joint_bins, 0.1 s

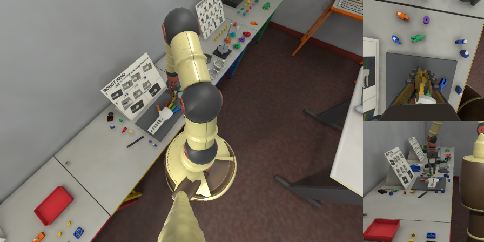R joints 35 22 41 93 0 24 41, 441 -293 66, -1 0 -100, -97 -24 1, 16. Torso joints 255. Camera 15 141 973, 26 -31 -91, -77 -64 0

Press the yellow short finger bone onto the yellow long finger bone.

128 129 128 127 128 127 130 1 128
